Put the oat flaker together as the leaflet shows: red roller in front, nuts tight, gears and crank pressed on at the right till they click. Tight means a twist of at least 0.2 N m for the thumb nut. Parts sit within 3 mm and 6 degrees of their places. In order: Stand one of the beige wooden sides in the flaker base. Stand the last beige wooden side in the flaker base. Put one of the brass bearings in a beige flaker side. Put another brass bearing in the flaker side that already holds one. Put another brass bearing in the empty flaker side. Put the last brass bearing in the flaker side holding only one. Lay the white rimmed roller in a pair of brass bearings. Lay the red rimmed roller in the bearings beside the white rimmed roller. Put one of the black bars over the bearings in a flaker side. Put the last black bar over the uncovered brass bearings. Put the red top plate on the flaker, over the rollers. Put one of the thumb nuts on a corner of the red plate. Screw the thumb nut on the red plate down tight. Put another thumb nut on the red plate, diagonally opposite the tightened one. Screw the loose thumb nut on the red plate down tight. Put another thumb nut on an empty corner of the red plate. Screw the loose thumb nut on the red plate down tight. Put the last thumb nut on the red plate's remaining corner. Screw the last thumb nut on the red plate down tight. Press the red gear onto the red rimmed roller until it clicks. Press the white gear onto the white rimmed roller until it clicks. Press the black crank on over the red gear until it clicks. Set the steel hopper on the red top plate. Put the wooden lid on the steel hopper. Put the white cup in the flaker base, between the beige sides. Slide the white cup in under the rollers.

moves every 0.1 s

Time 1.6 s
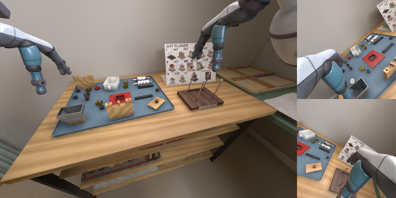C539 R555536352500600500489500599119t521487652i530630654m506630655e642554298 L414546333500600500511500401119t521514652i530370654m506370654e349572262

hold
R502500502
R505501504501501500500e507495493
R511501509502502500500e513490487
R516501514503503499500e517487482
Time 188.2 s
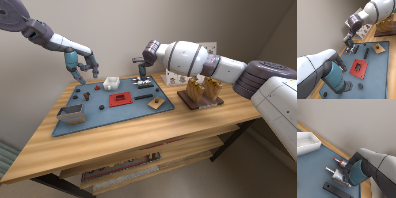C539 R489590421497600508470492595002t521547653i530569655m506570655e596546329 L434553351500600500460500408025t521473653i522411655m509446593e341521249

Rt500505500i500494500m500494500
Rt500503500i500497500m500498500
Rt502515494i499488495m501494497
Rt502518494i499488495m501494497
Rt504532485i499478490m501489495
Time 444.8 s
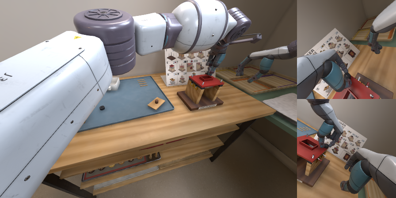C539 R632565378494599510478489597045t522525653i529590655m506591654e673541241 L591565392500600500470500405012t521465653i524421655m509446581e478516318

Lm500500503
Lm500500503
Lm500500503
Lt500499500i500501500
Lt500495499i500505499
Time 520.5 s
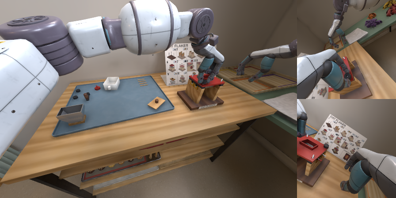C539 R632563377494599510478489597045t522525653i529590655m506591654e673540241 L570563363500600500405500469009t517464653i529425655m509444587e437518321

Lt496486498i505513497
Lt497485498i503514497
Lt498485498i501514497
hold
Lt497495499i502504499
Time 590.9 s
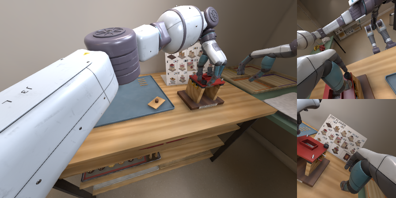C539 R632563377494599510478489597045t522525653i529590655m506591654e673540241 L570563363499600500452499587019t521470653i522414655m509446593e479524319

L500499501500482499500e471496506
L499500500500482499500
L499499500500482499500
L499500500499482499500
L500500500499482499500
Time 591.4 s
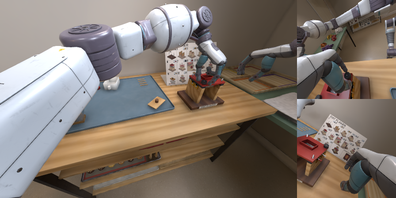C539 R632563377494599510478489597045t522525653i529590655m506591654e673540241 L570563363499600500426499567019t521470653i522414655m509446593e465522321

L500500500500482499500e474493502
L500499500500483499500
L500499501500483499500
L499501501500482499500
L499500500500482499500e476488498
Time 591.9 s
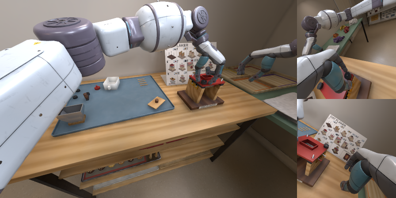C539 R632563377494599510478489597045t522525653i529590655m506591654e673540241 L570563363499600499408499540019t521470653i522414655m509446593e453519322

L499499500501482499500
L499499499501482499500
L500500499500482499500
L500500501500483499500
L500499501500483500500e488480493
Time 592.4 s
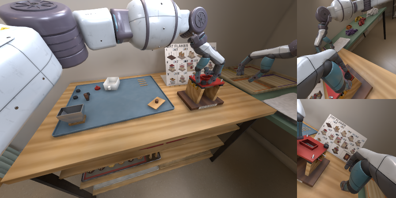C539 R632563377494599510478489597045t522525653i529590655m506591654e673540241 L570563363500600499400500509019t521470653i522414655m509446593e444512320

L500500500500482500500
L500499500500482499500
L500499500501483499500
L499500500501485500500e496475491
L499500499500488500500
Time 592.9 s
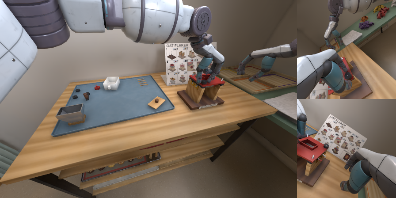C539 R632563377494599510478489597045t522525653i529590655m506591654e673541241 L569563363500600499402500478019t521470653i522415655m509446593e440500316

L500500500500492500500
L500501501500495500500
hold
L500500500
hold
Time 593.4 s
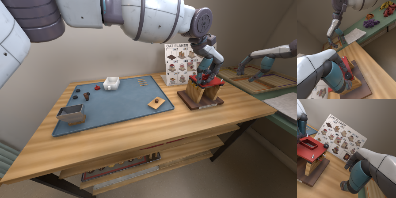C539 R632563377494599510478489597045t522525653i529590655m506591654e673540241 L569563363500600499404500472019t521470653i522415655m509446593e440496314

hold
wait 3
L500501499
Lt500499500i500501500
Lt500496500i500504500
hold
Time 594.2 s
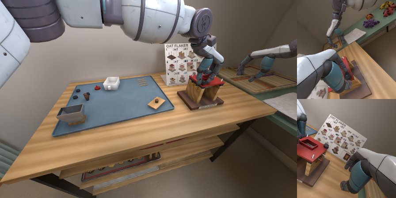C539 R632563377494599510478489597045t522525653i529590655m506591654e673540241 L569563363500600499404500472018t521468653i523416655m509446593e440496314

Lt500496500i501504500
Lt500497500i501504500
Lt500497500i501504500
Lt500497500i500504500
Lt500502500i500501500
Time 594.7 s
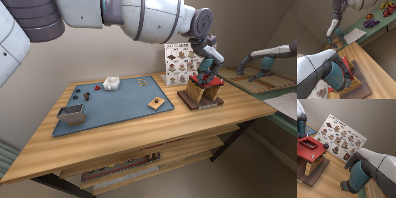C539 R632563377494599510478489597045t522525653i529590655m506591654e673540241 L569563363500600499404500472010t522464653i524422655m509445593e440496314

Lt500490497i501510497m500500498
Lt502478494i504521493m500501496
Lt503469489i505529488
Lm500500496
Lm500500496
Lm500500496
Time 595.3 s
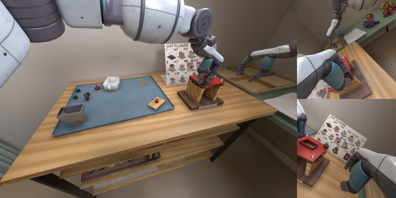C539 R632563377494599510478489597045t522525653i529590655m506591654e673540241 L569563363500600499404500472006t521461652i524424654m509446587e440496314

Lm500500496
Lm500500496
hold
Lm500500496
L500499500500502500500
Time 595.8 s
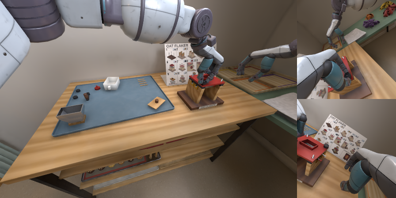C539 R632563377494599510478489597045t522525653i529590655m506591654e673540241 L569563363500600499404500472006t521461652i524424654m509446581e440496314

L499499500500504500500
L500499499500505500500m500498499
L500499499500505500500
L500499500500505500500
L500499500500506500500e502506502
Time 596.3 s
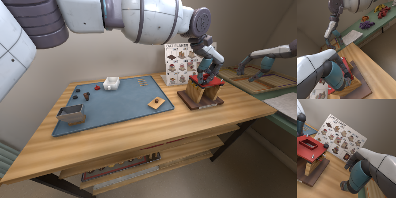C539 R632563377494599510478489597045t522525653i529590655m506591654e673540241 L569563363500600500402500480007t522461652i524424654m509444579e440500316

L500499499500506500500
L500499499500505500500
L500499499500505500500
L500499499500506500500
L500499499500506500500
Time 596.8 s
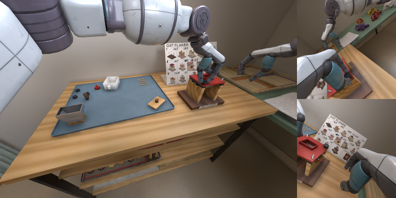C539 R632562377494599510478489597045t522525653i529590655m506591654e673540241 L569562363500600500401500490007t521461652i524424654m509444579e440503317

L500499500500505500500
L500499499500505500500
L500499499500506500500
L500499499499506501500
L500499499499505501500
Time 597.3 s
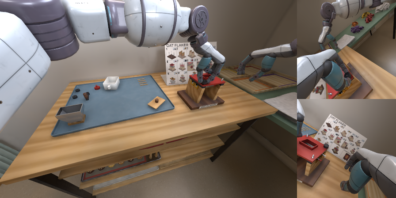C539 R632562377494599510478489597045t522525653i529590655m506591654e673540241 L569562363500600500400500500007t522461652i524424654m509444579e441507318

L500499500500505500500
L500499500500506500500
L500499500500506500500
L500500500500505500500e504502501
L500499499500505500500
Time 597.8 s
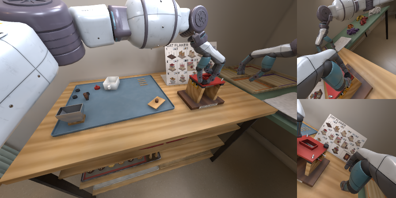C539 R632562377494599510478489597045t522525653i529590655m506591654e673540241 L569563363500600500400500508007t522461652i524424654m509444579e443510319

L500499499500506500500
L500499499500506500500
L500499499500505500500
L500499499500505501500
L500499499500506501500
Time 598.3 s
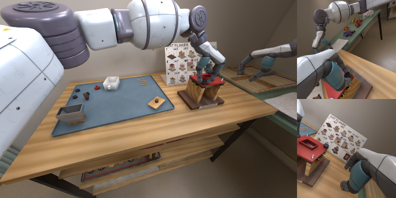C539 R632563377494599510478489597045t522525653i529590655m506591654e673540241 L570563363500600500402500518007t522461652i524424654m509444579e445513320

L500500499500506500500
L500500499500505500500
L500499499500505500500
L500499500500506500500
L500499500500506500500
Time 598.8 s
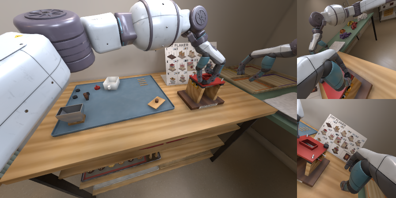C539 R632563377494599510478489597045t522525653i529590655m506591654e673540241 L570563363500600500404500528007t522461652i524424654m509444579e447516321

L500499499500505501500
L500499499500503501500
hold
hold
L499499499500503500500
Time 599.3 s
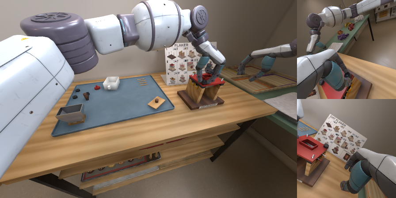C539 R632563377494599510478489597045t522525653i529590655m506591654e673540241 L570563363500600500405500532007t522461652i524424654m509444579e449517321

L499499500500505500500e505500500
L499499500500506500500
L499499499500505500500
L499499499500505500500
L499499499500506500500
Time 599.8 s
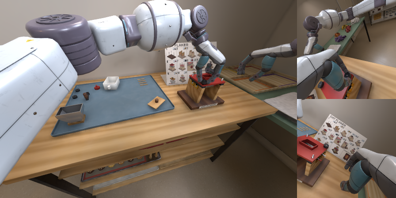C539 R632562377494599510478489597045t522525653i529590655m506591654e673540241 L570562363500600500409500541007t522461652i524424654m509444579e451518321

L500499499500506501500
L500499499500506501500
L500499499500506500500
L500499500500505500500
L500500500500505500500
